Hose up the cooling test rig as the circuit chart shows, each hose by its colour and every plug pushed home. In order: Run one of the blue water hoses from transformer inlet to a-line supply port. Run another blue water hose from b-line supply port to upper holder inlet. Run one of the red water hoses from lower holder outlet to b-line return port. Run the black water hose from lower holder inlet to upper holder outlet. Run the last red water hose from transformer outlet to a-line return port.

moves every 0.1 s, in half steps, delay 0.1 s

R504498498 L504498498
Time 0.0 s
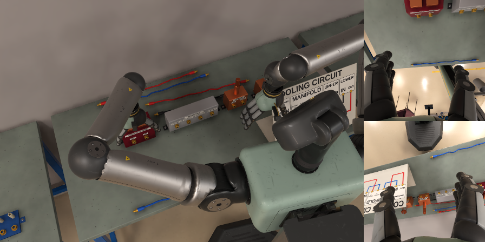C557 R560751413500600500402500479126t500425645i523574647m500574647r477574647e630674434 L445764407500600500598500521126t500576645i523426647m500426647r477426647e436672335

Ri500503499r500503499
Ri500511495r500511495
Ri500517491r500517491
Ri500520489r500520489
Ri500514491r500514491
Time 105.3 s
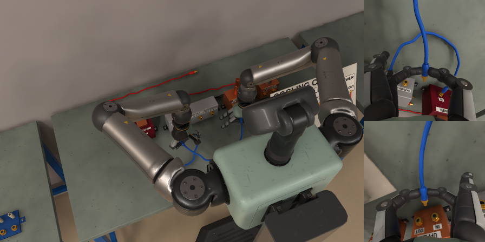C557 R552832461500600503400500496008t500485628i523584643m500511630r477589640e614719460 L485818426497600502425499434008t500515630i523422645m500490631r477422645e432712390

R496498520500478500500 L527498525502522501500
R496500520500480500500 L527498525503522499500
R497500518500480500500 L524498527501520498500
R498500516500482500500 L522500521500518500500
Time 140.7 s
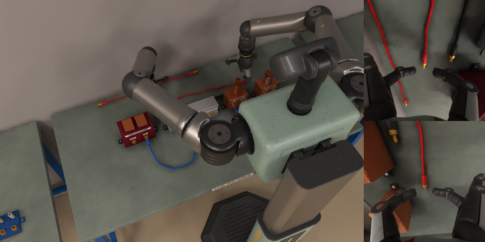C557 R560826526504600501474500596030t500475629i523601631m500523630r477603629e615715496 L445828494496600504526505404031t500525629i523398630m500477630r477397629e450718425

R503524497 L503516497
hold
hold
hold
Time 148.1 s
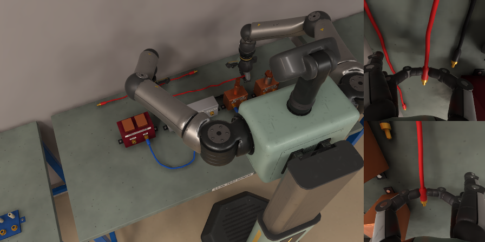C557 R561829526503600501473500596008t500484628i523585642m500510630r477585642e617720496 L446830495495600503527505404008t500515628i523414641m500490630r477411640e451721426

R503438497500498500500i500498501r500498501e504460500 L507434494496502499500e503462503
R503438497500496500500i500499500r500496502 L509434493496502499500i500504502
R502436494500496500500i500499500r500496502 L512436492496504499500
R503436493500496500500i500499500 L512438492
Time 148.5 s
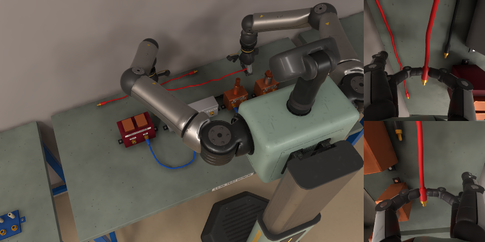C557 R562816526504600501471500596008t500484628i523582644m500510630r477584643e619711496 L448815494496600502525503403008t500515628i523420644m500490630r477411640e449712425

R503436493500494500500i500497501r500497501 L510438491498502499500
R503436493498494499500 L511440487498504499500
R504432491498492499500i500497501r500497501e503458493 L513436483498506499500
R504428489500488500500 L512432481498508499500e501456492
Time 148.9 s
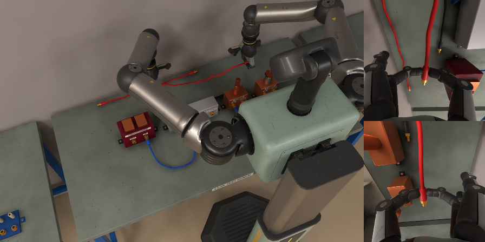C557 R562802525504600501467500594008t500484628i523580644m500510630r477580644e622703495 L450802493496600501523501403008t500515628i523421645m500490630r477411640e448706422

R507430488500484500500e505444487 L514432480498508499500e507446492
R509436482500482500500 L517434477498508499500
R512442481500482500500e509460486 L520442476497510501500e506460490
R511446483498480499500 L519444477497512501500e508454490
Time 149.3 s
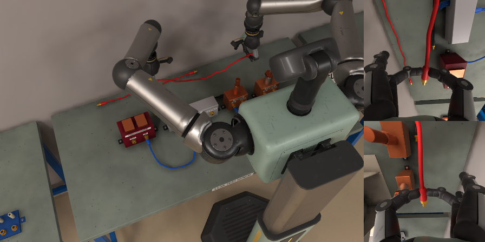C557 R563787522503600502456500590008t500484628i523578645m500510630r477578645e625692492 L453788488497600500517500401008t500515628i523421645m500490630r477411640e447695417

R513456483498478499500e508458486 L522454476498512499500e509458488
R518466481500478500500e511460483 L524464477500512500500
R521472478500478500500 L530472473500516500500
R526474476500476500500 L540474468500520500500
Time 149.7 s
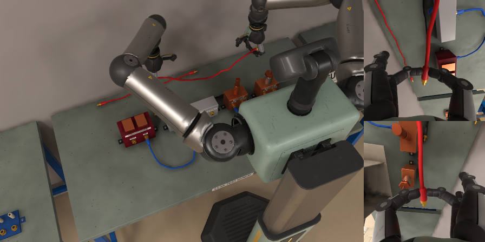C557 R566778519503600502442500582008t500484628i523578645m500510630r477578645e628682489 L457778484496600500507500400008t500515628i523421645m500490630r477411640e447686413

R531480475500474500500 L548480469500520500500e506472490
R533484474499474502500 L550486470498520499500
R531492475498478499500 L544490474498518499500e508482497
R525496480498480499500 L536494479498516499500
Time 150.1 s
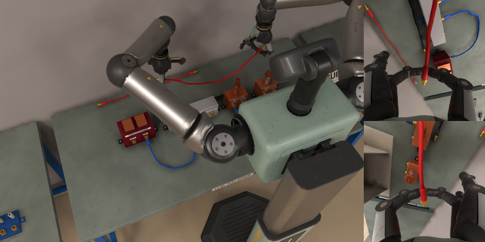C557 R572773514502600503428500569008t500484628i523578645m500510630r477578645e637679486 L466774477496600500492500400008t500515628i523421645m500490629r477411640e447681409

R519498484500486500500 L527494487501512498500
R513496488500492500500 L517496489501508498500
R507496492500494500500 L510496491
R502498494
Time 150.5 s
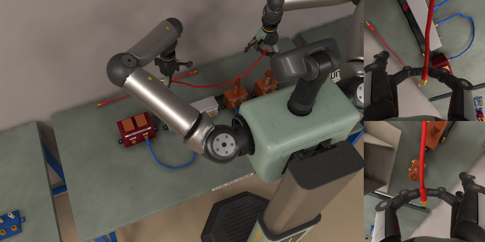C557 R576773510502600503420500561008t500484628i523578645m500510630r477578645e641678485 L472773474497600501483500402008t500515628i523421645m500490629r477411640e448679408

R501500496
hold
hold
hold
hold
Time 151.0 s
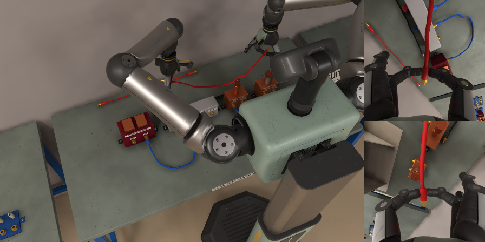C557 R576773510502600503420500559008t500484628i523578645m500510630r477578645e642678485 L473773474497600500482500402008t500515628i523421645m500490629r477411640e447679408

hold
R500498496
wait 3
R503498497500498500500 L504498495500502500500
R507498494500496500500 L509500493500504500500
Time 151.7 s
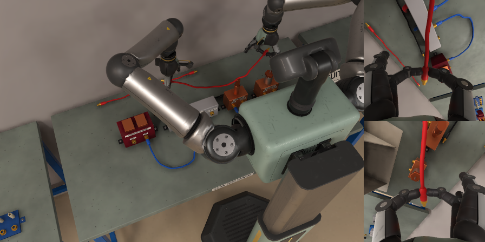C557 R576773510502600503419500559008t500484628i523578645m500510630r477578645e642678485 L473773474497600500482500402008t500515628i523421645m500490629r477411640e447679408

R512498490500494500500 L518498492500508500500
R518500487500490500500e512494496 L526498488500510500500
R525502484500486500500 L534498485500514500500
R529502481500482500500 L539500483500518500500
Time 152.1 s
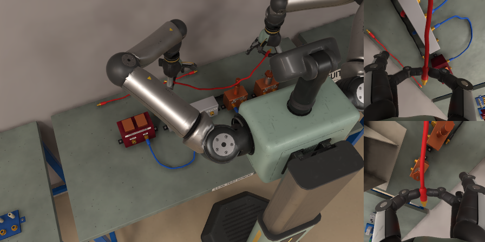C557 R579773508502600503416500554008t500484628i523578645m500510630r477578645e644677484 L477773472497600500476500403008t500515628i523421645m500490629r477411640e448679408

R531504480500476500500 L548506480500522500500
R534506479500474500500 L553510479500522500500
R534510479500474500500 L555512480500524500500
R531512482500472500500 L555512480500526500500e516494519
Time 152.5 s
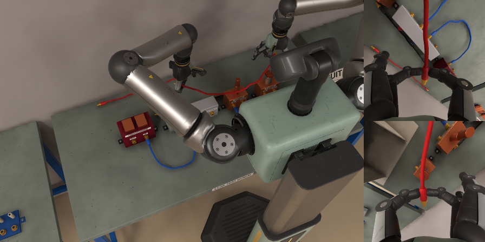C557 R586775504502600503408500538008t500484628i523578645m500510630r477578645e651678482 L487775468497600501460500408008t500515628i523421645m500490629r477411640e449678410

R527512487500470500500 L551514483500526500500
R525516490500470500500 L549518484501526498500
R523524491500468500500e519510496 L550524487501528498500
R521530489499466502500 L547526488500528500500
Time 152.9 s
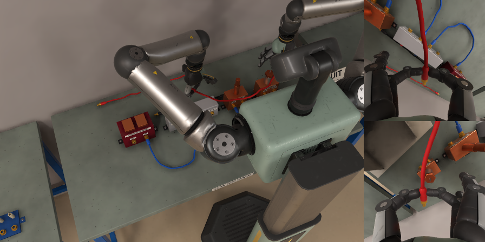C557 R592778501501600503401500516008t500484628i523578645m500510630r477578645e658680481 L499779465497600502442500418008t500515628i523421645m500490629r477411640e452678414

R521534489499466502500 L548532486500528500500
R522540487499466502500 L550538487500528500500
R519540490501468503500e526542506 L548542486501528498500e526516538
R518542492501470503500 L546542486501526498500
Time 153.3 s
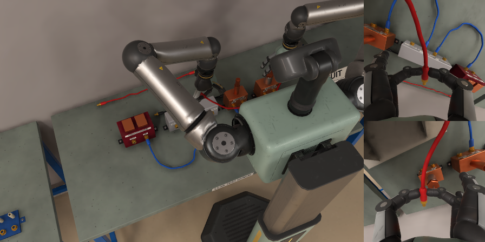C557 R596787500498600503401499490008t500484628i523578645m500510630r477578645e662684480 L510787463497600502426500433008t500515628i523421645m500490629r477411640e457681422

R515544493499476502500e519544505 L540544485500524500500
R513546494499480504500 L533544487500522500500
R509544493500482504500e518542505 L524546488501520498500
R507542492500486504500e516544504 L519548490501518498500
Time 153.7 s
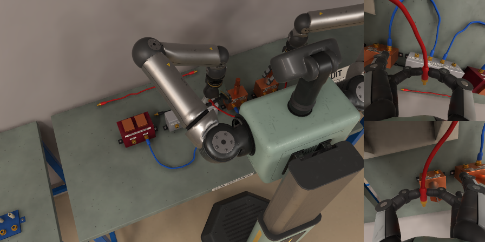C557 R600797499495600502404496472008t500484628i523578645m500510630r477578645e668694481 L518797460498600502415500447008t500515628i523421645m500490629r477411640e463685429

R504546489499490504500e514546503 L516550491500514500500
R505550487499494504500 L514550492500512500500
R506548485499496504500 L514548492501512498500
R506546479499496504500e516544498 L512550492501510498500
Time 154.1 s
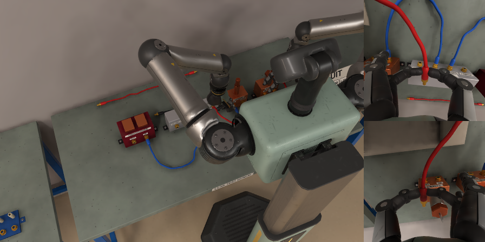C557 R601808497492600500407493465008t500484628i523578645m500510630r477578645e671703482 L522808459499600502410500457008t500515628i523421645m500490629r477411640e466692435

R507546475500498504500 L509550493502508501500
R508550473 L508550495502506501500e517534522
R504552478499498502500 L507550494500506500500
R501552485 L502550494
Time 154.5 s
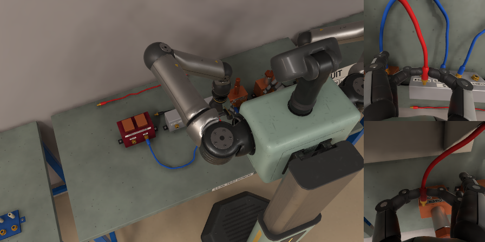C557 R602819492490600500407491464008t500484628i523578645m500510630r477578645e674711481 L524820458499600503408500462008t500515628i523421645m500490629r477411640e469700439

R500548489 L502546494501502498500
R498538493e497532501 L503536497e500538504
R498528493501498503500 L501526496502502501500e497538501
R500522494 L500522496
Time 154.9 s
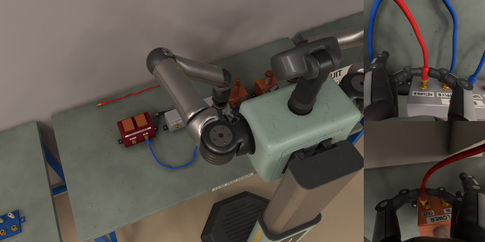C557 R602829490490599499408490463008t500484628i523578645m500510630r477578645e672717482 L525829458499600503407500464008t500515628i523421645m500490629r477411640e470709442

R500514496 L500514496
R499508497 L500506500
hold
L499500497
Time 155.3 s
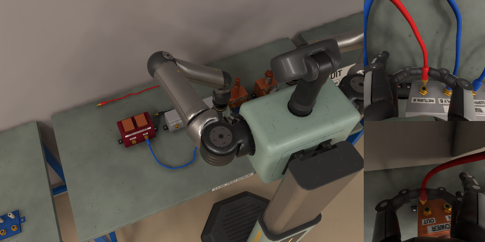C557 R602833490489599499408489463008t500484628i523578645m500510630r477578645e673721482 L525832458499600503407500464008t500515628i523421645m500490629r477411640e470713442

R500498496
hold
hold
hold
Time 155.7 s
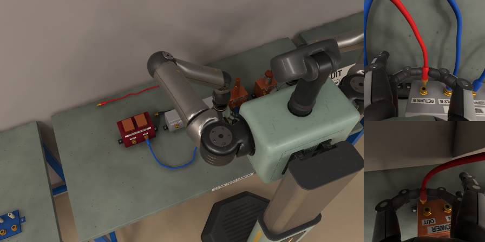C557 R603833490489599499408489463008t500484628i523578645m500510630r477578645e673721482 L525832458499600503407500464008t500515628i523421645m500490629r477411640e470713442

hold
hold
R496498499 L496500499
hold
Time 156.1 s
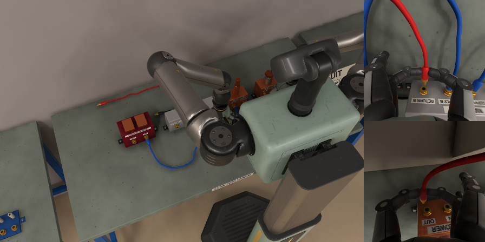C557 R602833490489599499408489463008t500484628i523578645m500510630r477578645e673721482 L525832458499600503407500464008t500515628i523421645m500490629r477411640e470713442

L497500497
hold
hold
hold
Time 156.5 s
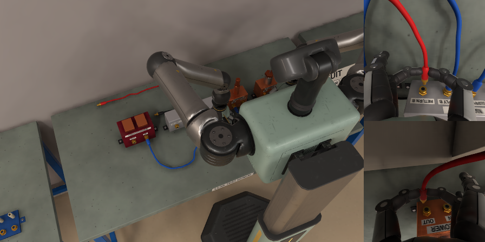C557 R602833490489599499408489463008t500484628i523578645m500510630r477578645e672721482 L525833458499600503407500464008t500515628i523421645m500490629r477411640e470713442

hold
L499498497
hold
hold
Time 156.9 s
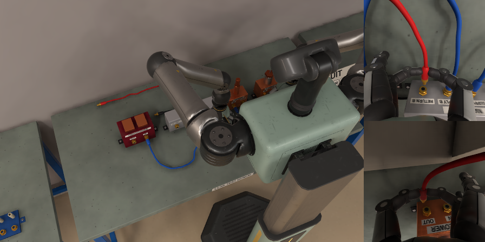C557 R602833490489599499408489463008t500484628i523578645m500510630r477578645e672721482 L525832458499600503407500464008t500515628i523421645m500490629r477411640e470713442

hold
hold
hold
hold
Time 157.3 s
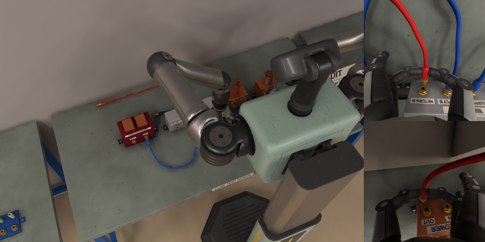C557 R602833490489599499408489463008t500484628i523578645m500510630r477578645e672721482 L525832458499600503407500464008t500515628i523421645m500490629r477411640e470713442

hold
hold
hold
hold
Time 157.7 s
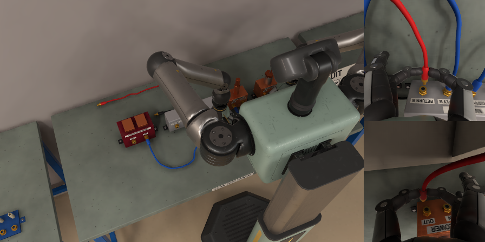C557 R602833490489599499408489463008t500484628i523578645m500510630r477578645e672721482 L525832458499600503407500464008t500515628i523421645m500490629r477411640e470713442

hold
hold
hold
hold
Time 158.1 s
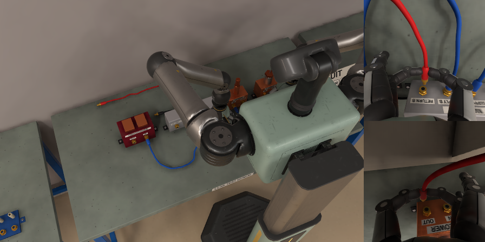C557 R602833490489599499408489463008t500484628i523578645m500510630r477578645e672721482 L525832458499600503407500464008t500515628i523421645m500490629r477411640e470713442

hold
hold
hold
hold
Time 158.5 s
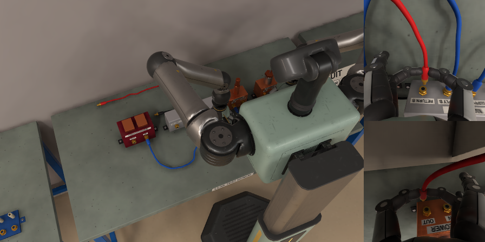C557 R602833490489599499408489463008t500484628i523578645m500510630r477578645e672721482 L525832458499600503407500464008t500515628i523421645m500490629r477411640e470713442

hold
hold
hold
hold
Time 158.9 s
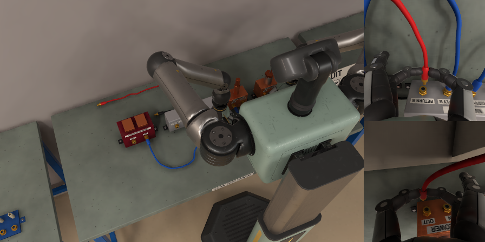C557 R602833490489599499408489463008t500484628i523578645m500510630r477578645e672721482 L525832458499600503407500464008t500515628i523421645m500490630r477411640e470713442

hold
hold
hold
hold
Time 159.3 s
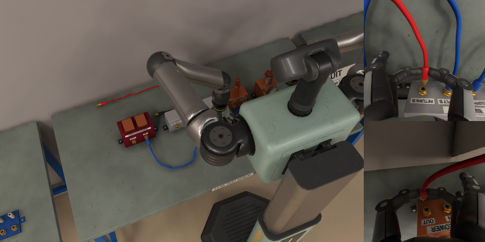C557 R602833490489599499408489463008t500484628i523578645m500510630r477578645e672721482 L525832458499600503407500464008t500515628i523421645m500490630r477411640e470713442

hold
hold
hold
hold
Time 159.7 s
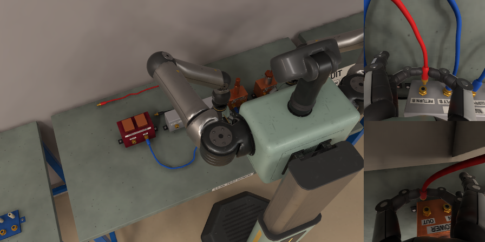C557 R602833490489599499408489463008t500484628i523578645m500510630r477578645e672721482 L525832458499600503407500464008t500515628i523421645m500490630r477411640e470713442

hold
hold
hold
hold
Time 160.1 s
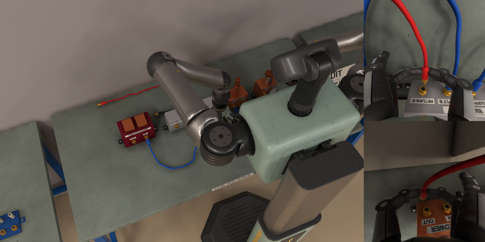C557 R602833490489599499408489463008t500484628i523578645m500510630r477578645e672721482 L525832458499600503407500464008t500515628i523421645m500490630r477411640e470713442

hold
hold
hold
hold
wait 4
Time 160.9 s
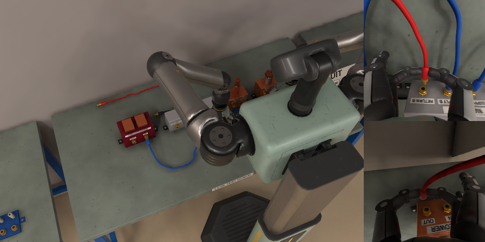C557 R602833490489599499408489463008t500484628i523578645m500510630r477578645e672721482 L525832458499600503407500464008t500515628i523421645m500490630r477411640e470713442

hold
hold
hold
hold
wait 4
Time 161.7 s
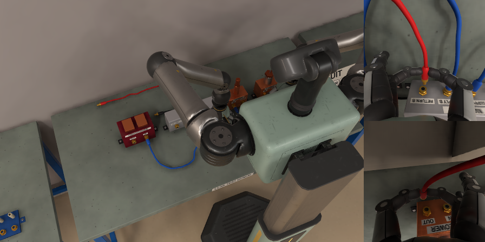C557 R602833490489599499408489463008t500484628i523578645m500510630r477578645e672721482 L525832458499600503407500464008t500515628i523421645m500490630r477411640e470713442

hold
hold
hold
hold
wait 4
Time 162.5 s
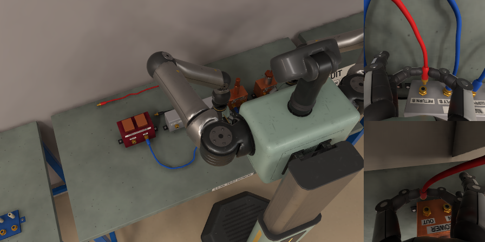C557 R602833490489599499408489463008t500484628i523578645m500510630r477578645e672721482 L525832458499600503407500464007t500515628i523421645m500490630r477411640e470713442

hold
hold
hold
hold
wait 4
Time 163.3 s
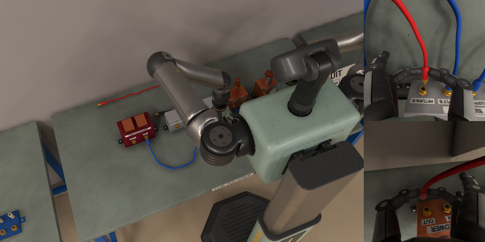C557 R602833490489599499408489463008t500484628i523578645m500510630r477578645e672721482 L525832458499600503407500464007t500515628i523421645m500490630r477411640e470713442

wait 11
Lt500487493i500501500m500521486
hold
hold
hold
hold
hold
hold
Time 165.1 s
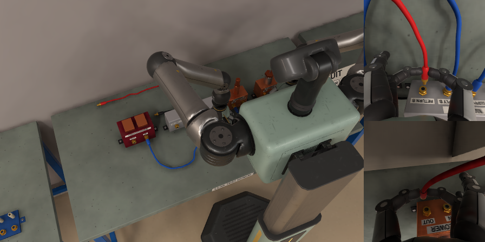C557 R602833490489599499408489463008t500484628i523578645m500510630r477578645e672721482 L525832458499600503407500464007t500515628i523422645m500490630r477411640e470713442

hold
hold
hold
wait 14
L499498502500502500500
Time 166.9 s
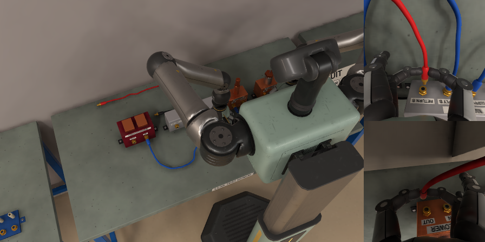C557 R602833490489599499408489463008t500484628i523578645m500510630r477578645e672721482 L525832458499600503407500464007t500515628i523422645m500490630r477411640e470713442

L497498507
L496498509
L497498507
L497498507
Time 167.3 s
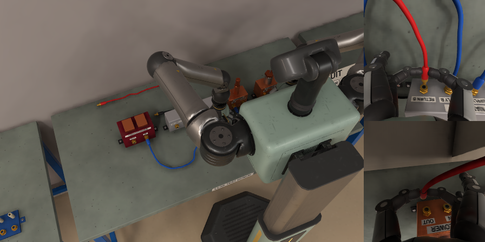C557 R602833490489599499408489463008t500484628i523578645m500510630r477578645e672721482 L524832460499600503406500465007t500515628i523422645m500490630r477411640e470713442

L496498505
L497498503
L497498503
L496498505
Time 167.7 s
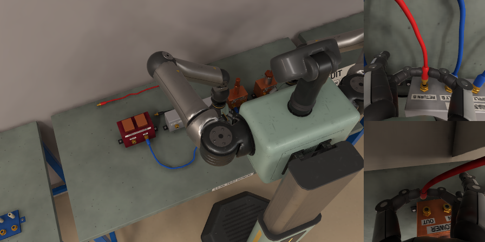C557 R602833490489599499408489463008t500484628i523578645m500510630r477578645e672721482 L524832462499600503406500465007t500515628i523422645m500490630r477411640e470713442

L496498505
L494498504
L495500502
L496500505
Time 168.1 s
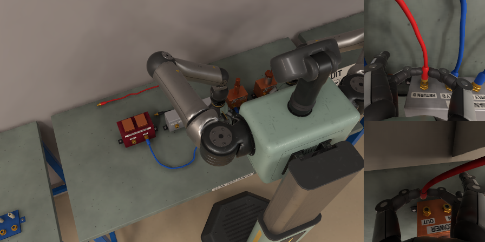C557 R602833490489599499408489463008t500484628i523578645m500510630r477578645e672721482 L523832463499600503406500465007t500515628i523422645m500490630r477411640e470713442

L495500507
L495500509
L495500509
L494498510
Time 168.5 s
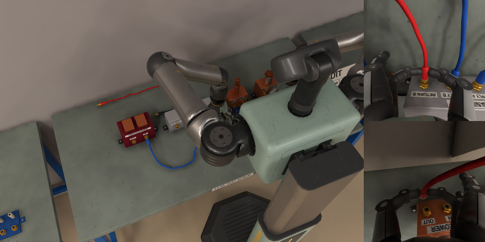C557 R602833490489599499408489463008t500484628i523578645m500510630r477578645e672721482 L523833464499600503406500465007t500515628i523422645m500490630r477411640e470713442

L494498510
L493498512
L492498514
R498498499 L492498514
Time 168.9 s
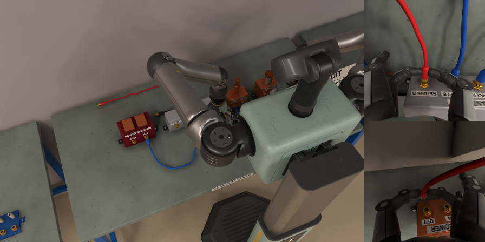C557 R602833490489599499408489463008t500484628i523578645m500510630r477578645e672721482 L523832464499600503406500465007t500515628i523422645m500490630r477411640e470713442

L492498514
L492498514
L492498516
L499500497500500500500
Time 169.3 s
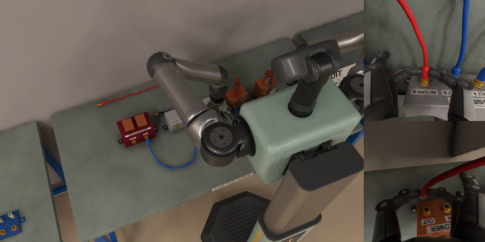C557 R602833490489599499408489463008t500484628i523578645m500510630r477578645e672721482 L522832465499600502406500465007t500515628i523422645m500490630r477411640e470713442

hold
hold
hold
hold
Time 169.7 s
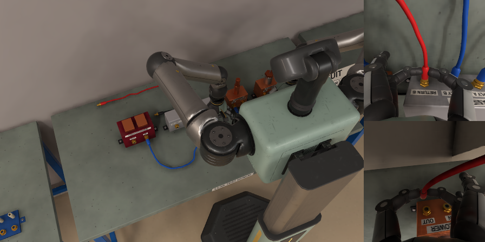C557 R602833490489599499408489463008t500484628i523578645m500510630r477578645e672721482 L522832465499600502406500465007t500515628i523422645m500490630r477411640e470713442

hold
hold
hold
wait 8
L499498497502500501500
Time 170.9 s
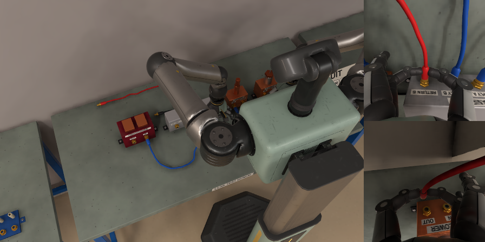C557 R602833490489599499408489463008t500484628i523578645m500510630r477578645e672721482 L522832465499600502406500465007t500515628i523422645m500490630r477411640e470713441

L500498496
L500500494
L501500492
hold
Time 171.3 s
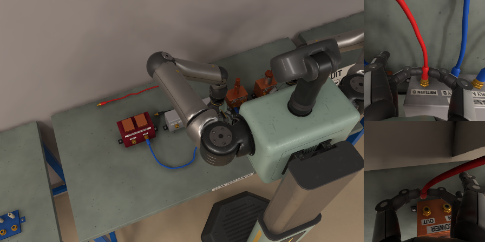C557 R602833490489599499408489463008t500484628i523578645m500510630r477578645e672721482 L522832465498600503406500465007t500515628i523422645m500490630r477411640e470713442

hold
hold
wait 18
R496492499501500498500
R495486502501500496500
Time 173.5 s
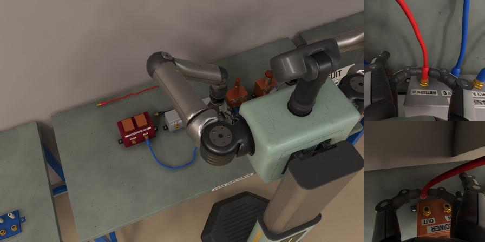C557 R602833490489599499408489463008t500484628i523578645m500510630r477578645e672721482 L522832465498600503406500465007t500515628i523422645m500490630r477411640e470713441

R492480503501500496500
R491478501502500494500
R491482501504500495500
R493484502
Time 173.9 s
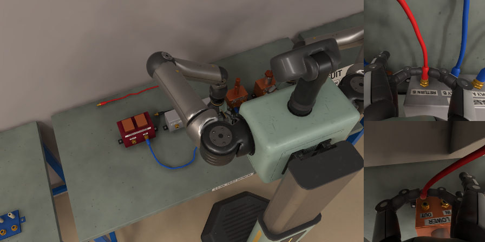C557 R601829491492600500407493463008t500484628i523578645m500510630r477578645e670719484 L522832465498600503406500465007t500515628i523422645m500490630r477411640e470713442

R496490500501500498500
hold
hold
R500498496
